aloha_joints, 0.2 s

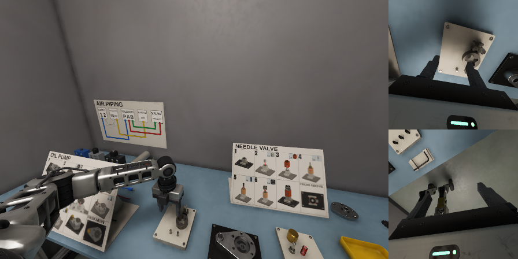R joints 60 76 -52 129 90 -101 51, 329 -302 212, 0 0 -100, -1 -100 0, 110. L joints 48 63 -59 103 71 -87 50, 412 328 78, 0 0 -100, 25 -97 0, 64. Torso joints 467. Base. Camera 121 46 563, 82 47 -33, 49 -87 0
[0.843, 1.103, -1.035, 1.806, 1.242, -1.516, 0.876, 0.58, 1.039, 1.324, -0.910, 2.243, 1.563, -1.757, 0.886, 1.00, 0.467, 0.000, 0.000, 0.000]

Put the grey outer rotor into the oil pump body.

[0.849, 1.084, -1.039, 1.806, 1.235, -1.525, 0.875, 0.58, 1.039, 1.324, -0.911, 2.242, 1.563, -1.757, 0.885, 1.00, 0.467, 0.000, 0.000, 0.000]
